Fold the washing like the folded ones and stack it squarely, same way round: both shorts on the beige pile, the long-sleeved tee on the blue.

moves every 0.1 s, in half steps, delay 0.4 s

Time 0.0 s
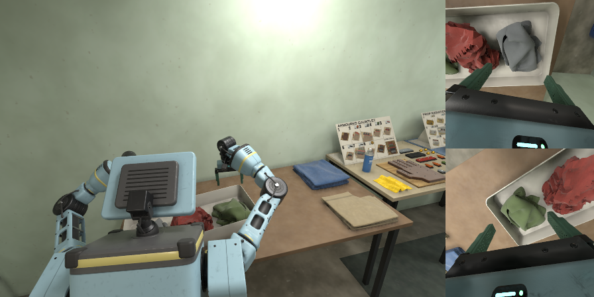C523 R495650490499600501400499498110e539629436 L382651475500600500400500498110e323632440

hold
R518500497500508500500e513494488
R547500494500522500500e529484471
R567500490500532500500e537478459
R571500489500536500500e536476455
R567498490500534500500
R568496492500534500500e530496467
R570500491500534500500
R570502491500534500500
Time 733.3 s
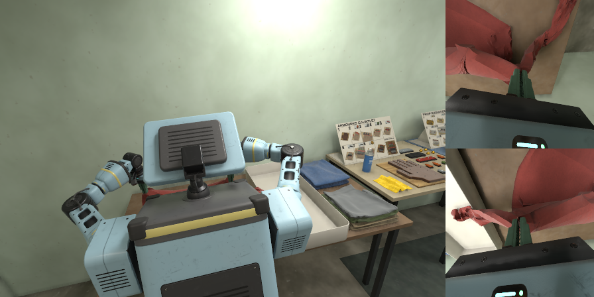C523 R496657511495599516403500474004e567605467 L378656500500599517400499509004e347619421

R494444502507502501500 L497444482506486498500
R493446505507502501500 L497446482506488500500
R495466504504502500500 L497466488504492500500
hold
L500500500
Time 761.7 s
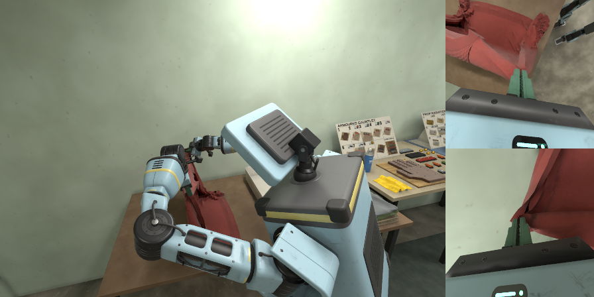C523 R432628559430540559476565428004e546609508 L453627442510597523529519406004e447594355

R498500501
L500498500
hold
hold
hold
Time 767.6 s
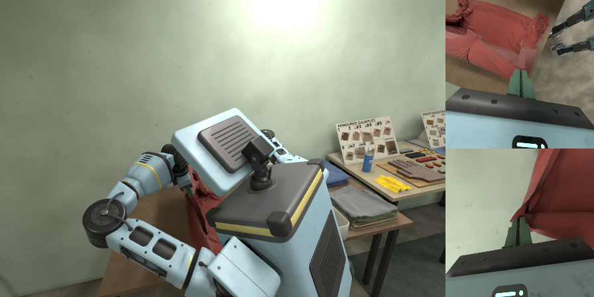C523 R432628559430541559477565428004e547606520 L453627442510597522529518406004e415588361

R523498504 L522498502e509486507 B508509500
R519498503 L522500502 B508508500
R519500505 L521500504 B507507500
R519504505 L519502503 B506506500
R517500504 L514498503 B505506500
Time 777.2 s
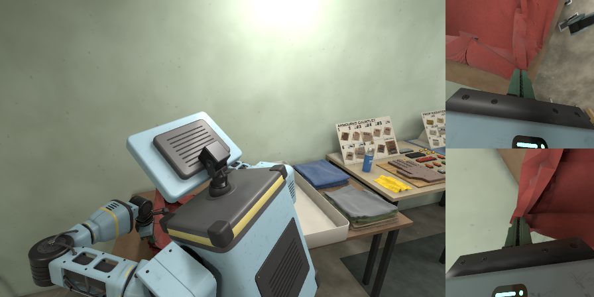C523 R382679550432545557486569429004e492631507 L405678432497599514518514403004e374610356

R524500495500498500500 L531502496500498500500 B513512496
R524500495 L533500495 B513512496
R525500497500498500500 L531498496e506490515 B513512496
R524500495 L531500496499498498500 B513511496
R525500497500498500500 L531500496 B513511496
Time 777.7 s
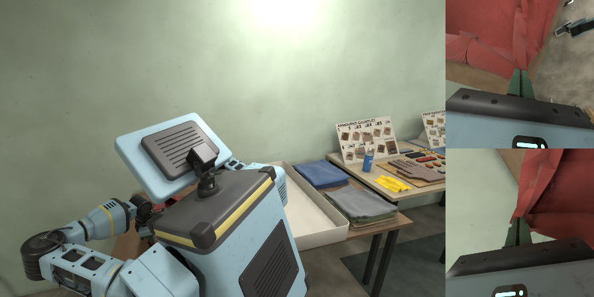C523 R382680549432545557486569429004e492630510 L405678432497599514518514403004e366610360

R523500497 L529500497 B512511496
R522500495500498500500 L529500497 B512511496
R522500495 L529500497500498500500 B512511496
R520500496502498499500 L529500497 B511510497
R521500498 L526500496 B511510497
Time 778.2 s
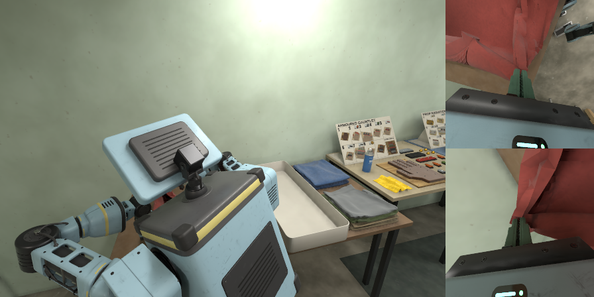C523 R381680550432545557486569429004e492630512 L404678432498599514518514403004e358608366

R520500496500498500500 L526500496500498500500 B511510497
R520500496e519492505 L525500497 B510509497
R516500496 L523500497 B509508497
R516498498 L523498497 B509508497
R517498500500498500500 L521498498 B509508497
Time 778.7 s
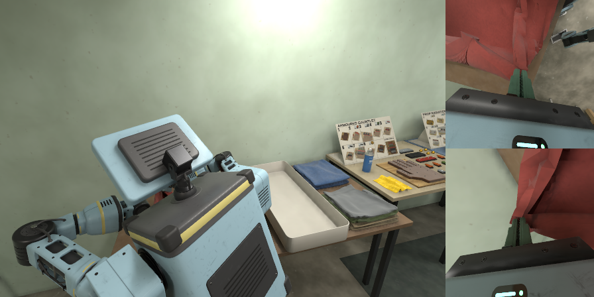C523 R381679549432545557486569429004e492630513 L404678432498599514518515403004e351608371

R514500497 L517500500500498500500 B508507498
R512500497 L515500500 B507506498
R513500499 L516500498e509492511 B506505498
R512500497 L514500498 B505505498
R508500499 L512500497 B505504499
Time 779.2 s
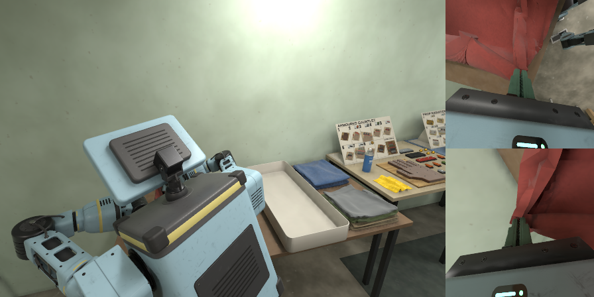C523 R381679549431545557487569429004e491629514 L404678432498599514518515403004e347608376

R506500500 L509500496 B504504499
R504500500500498500500 L506498500 B503503499
R504500500 L504498500 B502502499
R504498499 L504500500
hold
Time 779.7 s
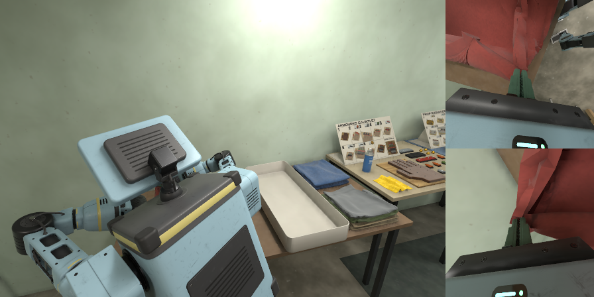C523 R380680549432545557486569429004e491629514 L404678432498599514518515403004e344607379

hold
R500500500
hold
hold
hold
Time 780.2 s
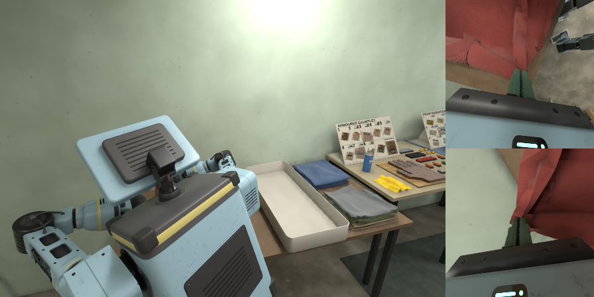C523 R381679549431545557487569429004e491629514 L404678432498599514518515403004e344607380

hold
hold
hold
hold
hold
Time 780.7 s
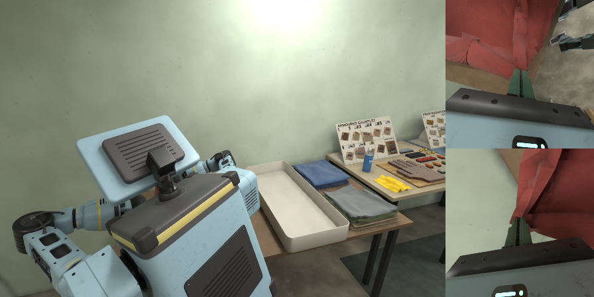C523 R381679549431545557487569429004e491629514 L404678432498599514518515403004e344607380

hold
hold
hold
hold
hold
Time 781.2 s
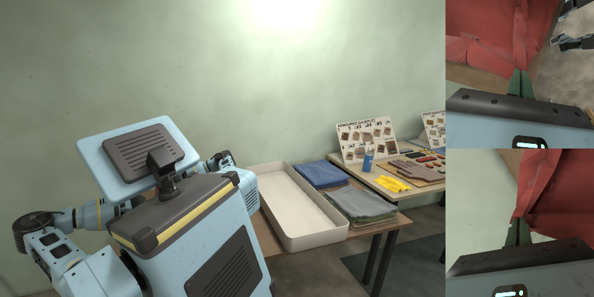C523 R381680549431545557487569429004e491629514 L404678432498599514518515403004e344607380

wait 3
R483514496499500498500 L481514497
R465530494497500499500 L463530493
R457536494497500497500 L453538491
R458534493497500497500 L454534493
R463534493495500498500 L457534494
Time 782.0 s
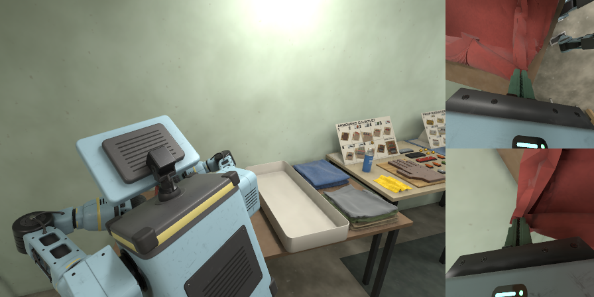C523 R380680549432546557487569429004e490629514 L403679432497599515518515403004e343608379

R464538495495500498500 L457536494
R462540496497498497500 L456540492
R460544492 L459546490e488520477
R462548492499500496500e448520478 L460546492
R463546493499500496500 L461544494
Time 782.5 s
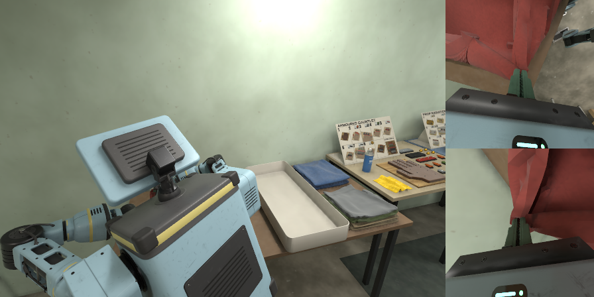C523 R369690547433550555488566426004e477634511 L391689430498599514518515403004e338614370

R463542493497500497500 L463544493
R467548492496500495500 L467544492
R479526496 L479524496
R493508499 L493508499
hold
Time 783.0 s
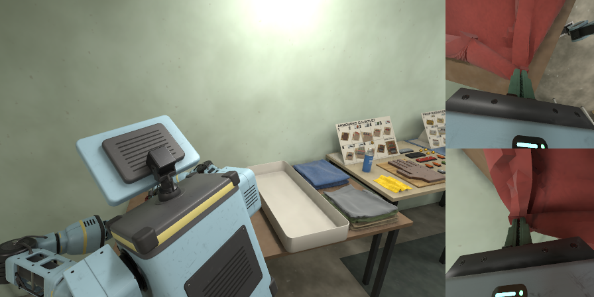C523 R358703546434553553491565424004e464640505 L380701428498599514518514403004e335620364

hold
hold
hold
hold
hold
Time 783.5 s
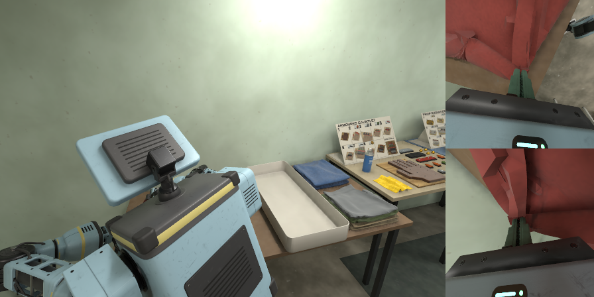C523 R356706545434554553492564424004e460642502 L377705428498599515518515403004e335622363

hold
hold
hold
hold
hold
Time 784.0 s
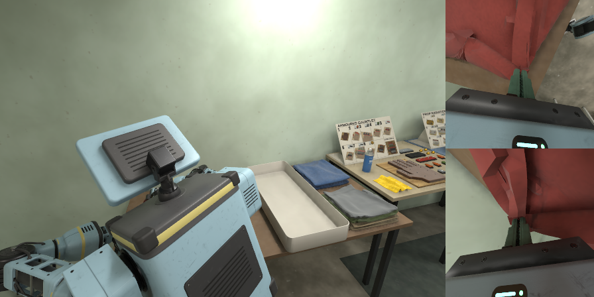C523 R356706545434554553492564424004e460642502 L377705428498599514518515403004e335622363

hold
hold
hold
hold
hold
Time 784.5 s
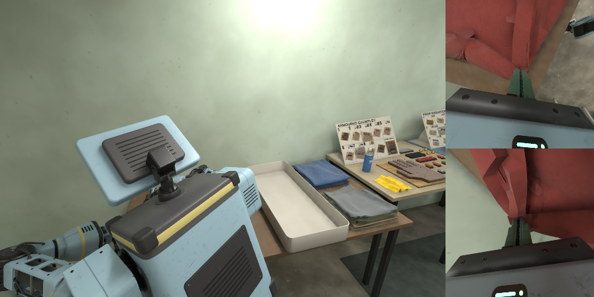C523 R356706545434554553492564424004e460642502 L377705428498599514518515403004e335622363

hold
hold
hold
hold
R494512500495500493500 L493512499
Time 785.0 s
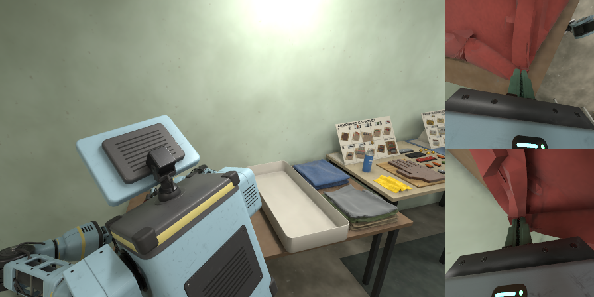C523 R356706545434554553492564424004e460642502 L377705428498599514518515403004e335622363

R488524498490500487500 L488524498
R486528497487500484500 L484532498
R488528496487500484500 L484530498
R488528498488500487500 L490530497
R490530497491500489500 L495530498e501512504
R493532499491502489500 L495530498
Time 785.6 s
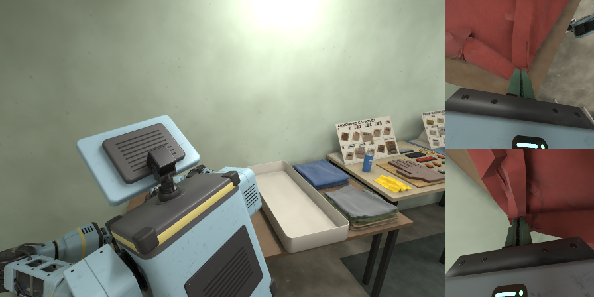C523 R354709545438560550496561421004e454641499 L376708427498599514518514403004e335625362

R493528499492502490500 L494528500
R495518498 L496518500
hold
L500500500
hold
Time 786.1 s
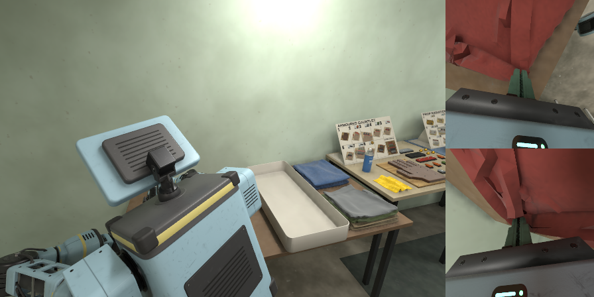C523 R352717544446572544502553415004e444646491 L373716427498599514518515403004e335629362

hold
hold
hold
hold
hold
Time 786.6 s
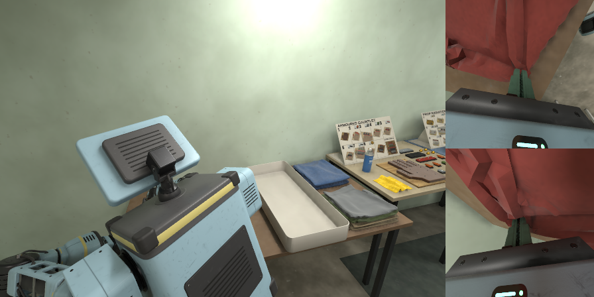C523 R351719544447573543502552415004e444646489 L373718427498599514518515403004e335630362

R500500500499498498514
R500500500499498498505
R500500500500500500500
hold
R500500500500500500497
hold
R500500500500500500509
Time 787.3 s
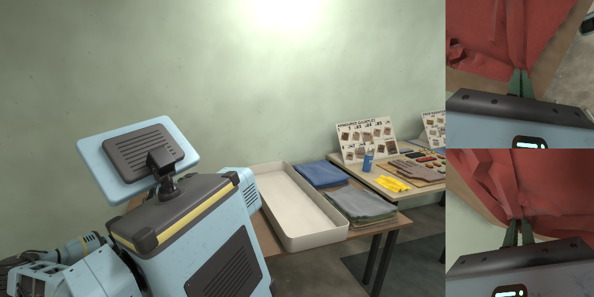C523 R351719544447573543503552414008e443647489 L373718427498599514518515403004e335630362

hold
R500500500500500500507
hold
R500500500500500500506
hold
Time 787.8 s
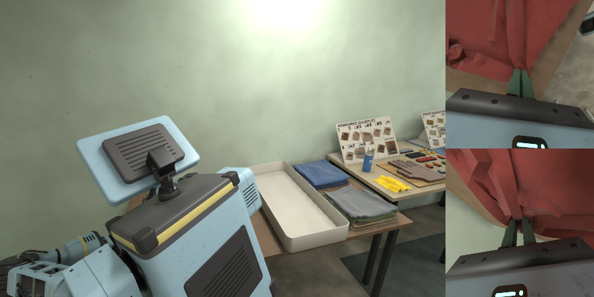C523 R351719544447573543503552415013e443647489 L373718427498599514518515403004e335630362

hold
R504486494
R512466487500500500505
R518452486e536440548
R523452482
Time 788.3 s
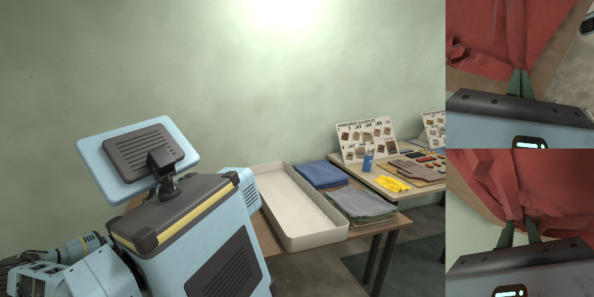C523 R351718544447573543503552415026e444646489 L373718427498599514518515403004e335630362

R528458467492500490500
R535464447483500479500
R541466436479500474500
R544468433476500473505e516452513
R544470433475500471500
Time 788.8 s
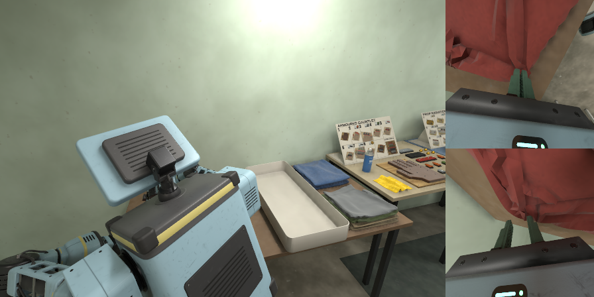C523 R356708539449575542504550414031e452633500 L373718427498599514518515403004e335630362

R543468431477500470500
R543470431475498471500
R541468432475498471500
R543468431475500471500e497472499
R543468431478500472500
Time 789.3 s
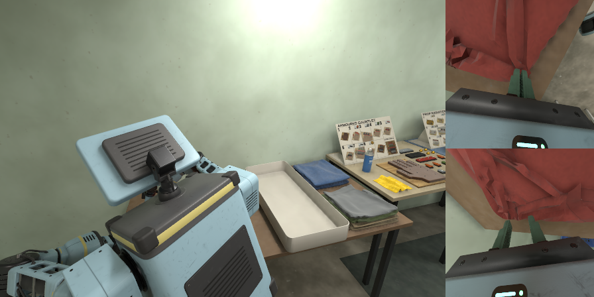C523 R368699522469592525513530406036e457622504 L373718427498599514518515403004e335630362

R529476454484500481500
R511488480
hold
R499502498
L500500500500500500514
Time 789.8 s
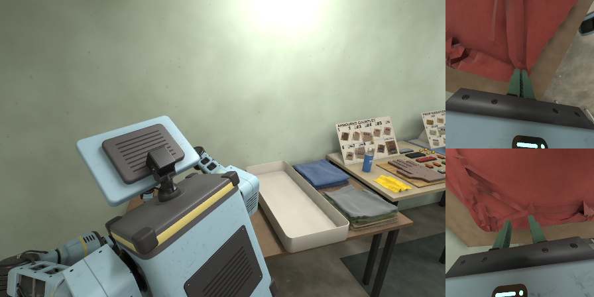C523 R378691505491599507518509402036e457615504 L373718427498599515518515403004e335630362

L500500500500500500505
L500500500500500500503
hold
L500500500500500500508
hold
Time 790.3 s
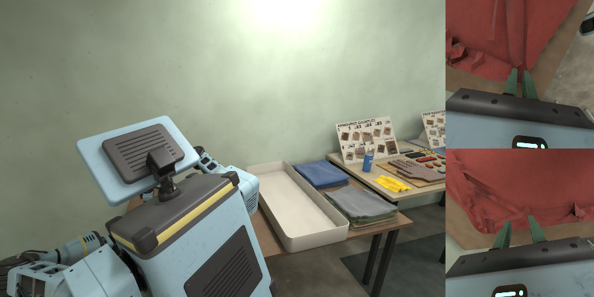C523 R378691505492599506518507402036e457616504 L373718427498599514518515403009e335630362

hold
L500482500
L500462500500500500504
L497448499e497464493
L500448500
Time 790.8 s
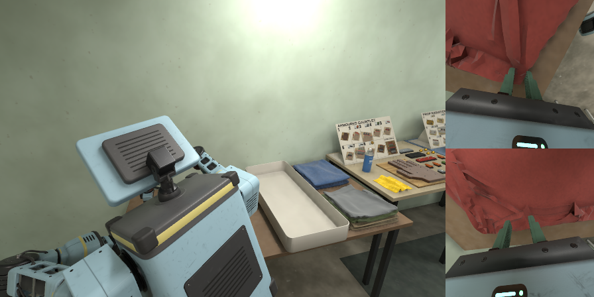C523 R378691505492599506518507402036e457616504 L373718427498599514518515403023e335630362

R498520494496500506500 L503464529503500501500
R497546486493500514500 L506486564505500502504
R498556484490498519500 L509494587507500501500
R496554484489498520500 L511492592509500501500e525504561
R497554482489500520500 L511494591510500503500
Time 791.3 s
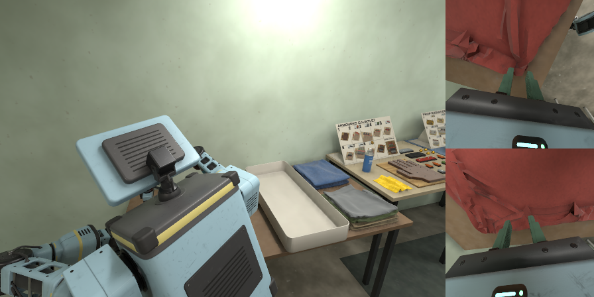C523 R378692504490599505518506402036e458616504 L373706429497599515518516403027e335623361

R496554480490500519500e521534509 L509496587510500503500
R497536486493500514500 L507498560507500501500
R498514494 L502498525504500500505
hold
L499500498500500500497
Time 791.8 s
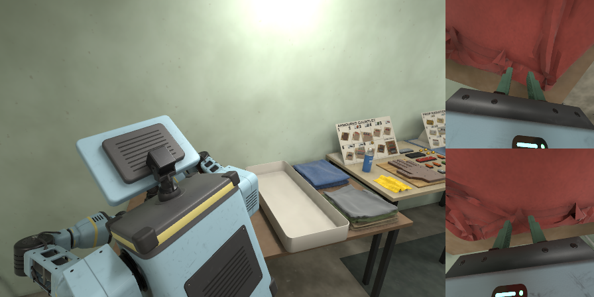C523 R377707499473596495518500402036e464626507 L376705453496597522518523404031e342625378

hold
L500500500
hold
hold
hold
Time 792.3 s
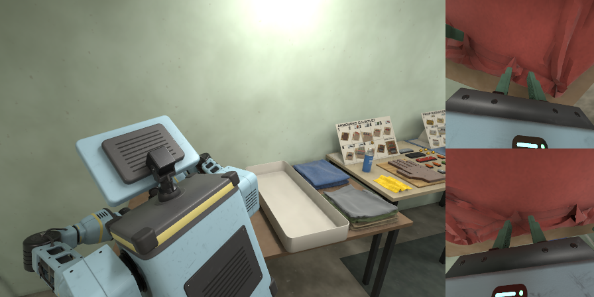C523 R377709498471595494518499402036e464628507 L376705456496597524517524405033e343626380

R495508504503500490500 L500504515
R492518507504500479503 L501508530
R487522505505500474500 L503512535
R489518504505500474495 L502512532e519506525
R494518502504500483500 L501518519
R498520501 L499526507
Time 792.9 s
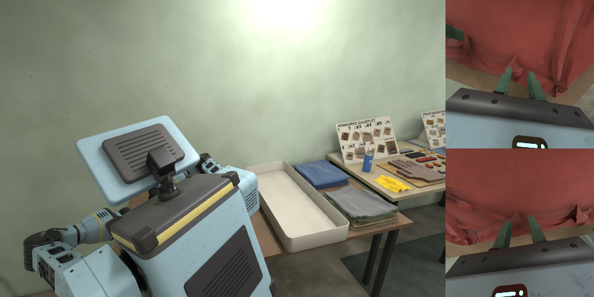C523 R376710499475597495518500402036e460628505 L376705458495597524518524405033e344627382

R502526499 L502536499
R498522501 L501534502
R498524501 L500532500
R500524500 L499530498
R500514500 L499518498
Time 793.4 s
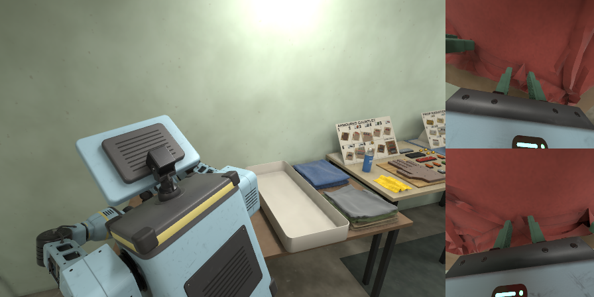C523 R375716500490599498518499402034e451632500 L376711463496597524518524405033e347631385

L500506500
R500500500
hold
hold
hold
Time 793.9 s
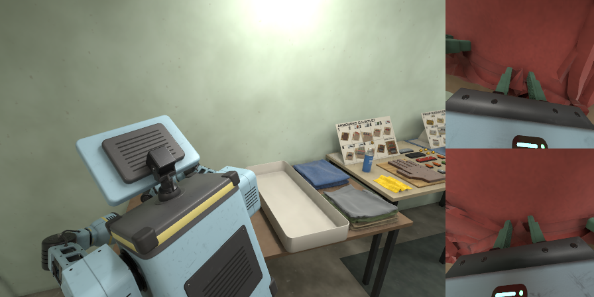C523 R375721500490599498518500402034e451635499 L376718463495597524518524405033e348635386

R500500500500500500495 L500500500500500500495
hold
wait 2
R500500500500500500496 L500500500500500500495
hold
R500500500500500500495 L500500500500500500496
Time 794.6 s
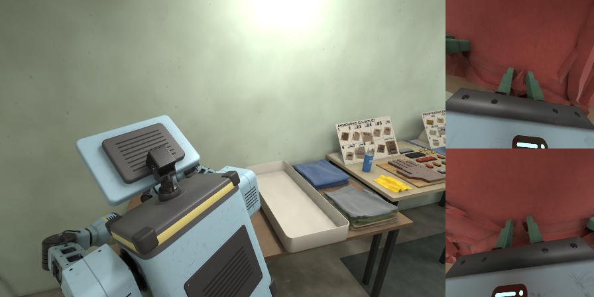C523 R375721500490599498518500402029e451635499 L376718463496597524517524405028e348635386

hold
hold
hold
R500500500500500500495 L500500500500500500495
hold
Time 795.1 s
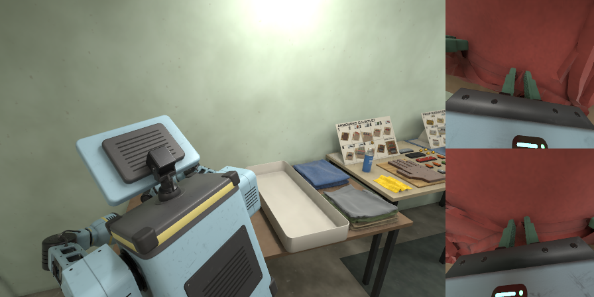C523 R375721500490599498518500402020e451635499 L376718463496597524517524405019e348635386

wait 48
R500500500500500500495 L500500500500500500496
hold
hold
hold
R500500500500500500497 L500500500500500500497
hold
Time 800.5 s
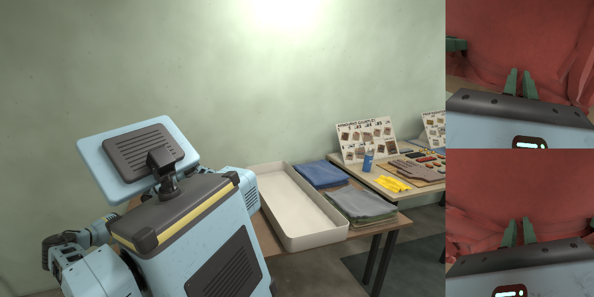C523 R375721500490599498518500402010e451635499 L376718463496597524517524405009e348635386

R500500500500500500504 L500500500500500500505
hold
R500500500500500500495 L500500500500500500495
hold
hold
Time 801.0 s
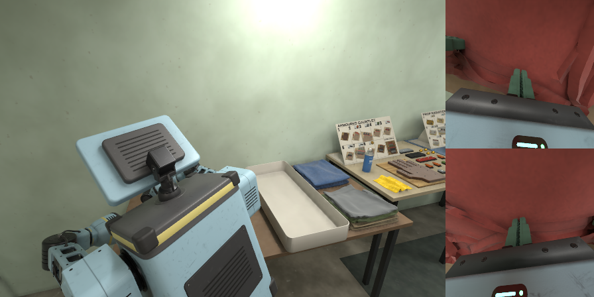C523 R375721500490599498518500402004e451635499 L376718463496597524517524405004e348635386

hold
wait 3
R488482498501500504500 L490488496
R476466499502500506500 L479476491e486478486
R469456497503500507500 L474468489
R468462496503500507500e487476494 L475470491
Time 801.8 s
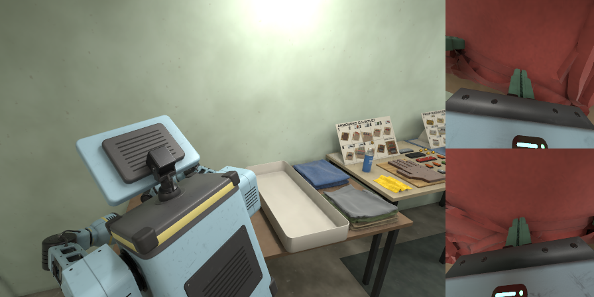C523 R375721500490599498518500402002e451635499 L376718463496597524518524405002e348635386

R465470494503500507500 L471474492
R461480494501500508500 L467480494
R458486491499500509500 L465486494
R456484492499500509500 L465484494
R457482494502500510500 L465484494
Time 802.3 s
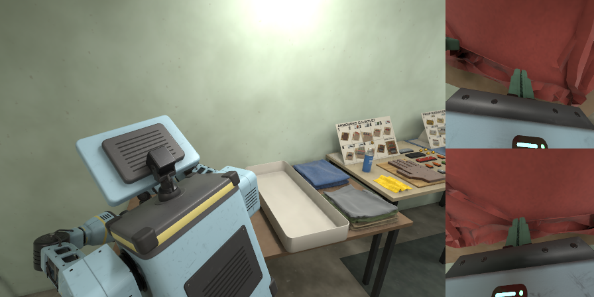C523 R368712499484599500518503402002e448630497 L371711461496597524517524405002e344629381

R457486494502500510500 L465486493
R451498492502500514500 L462496492
R446508489501500519500 L458506491e491498484
R445512487499500520500 L456512492
R451510490501500519500 L458510491
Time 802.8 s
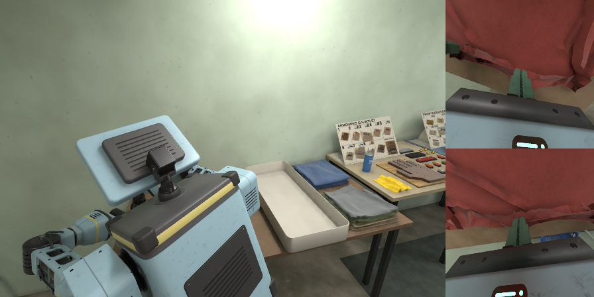C523 R357708497476597501518505402002e442631493 L362707459496597524518524405002e341627377

R470504495501500513500 L474508493
R488502498
hold
hold
hold
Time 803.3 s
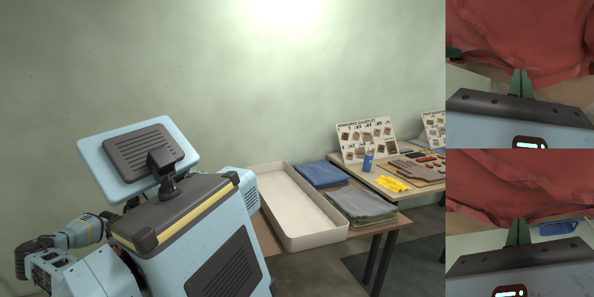C523 R343710495462592501517508402002e438636487 L351709457496597524518524405002e339628373

hold
hold
R497500499501500502500 L497500499
R486506497500500506500 L486506497
R472514494500500511500 L472514494
R462518492501500513500 L465518493
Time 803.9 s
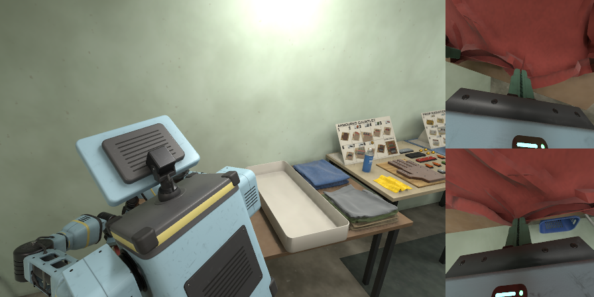C523 R343710495461592501517508402002e438636487 L350709457496597524517524405002e340628373

R460516492502500514500 L465518493
R468518496502500514500 L470518495
R475522497502500514500 L477520496
R477524496501500513500 L481522497
R480522497501502513500 L483522496
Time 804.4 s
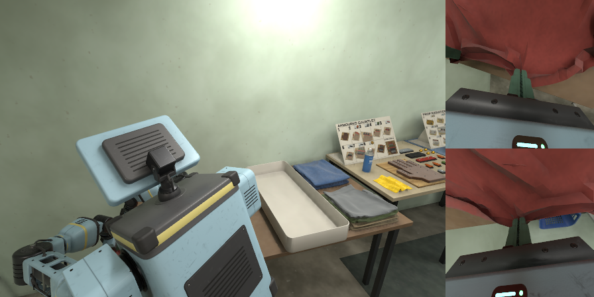C523 R335713493453588501516510402002e434641482 L344712456496597524518524405002e339631371

R486514497 L488514498
R496504500500500504500
hold
hold
hold
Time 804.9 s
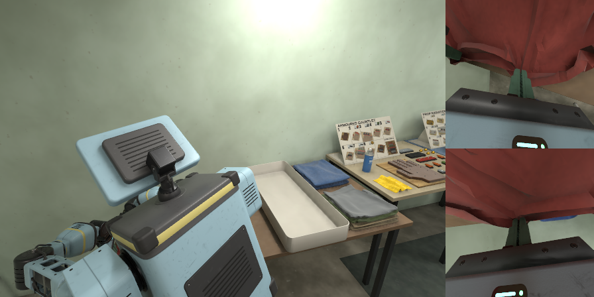C523 R330718493444583502514512402002e432647476 L339717455496597524518524405002e339634371

hold
R498500501500500500518 L500500500500500500518
hold
hold
hold
hold
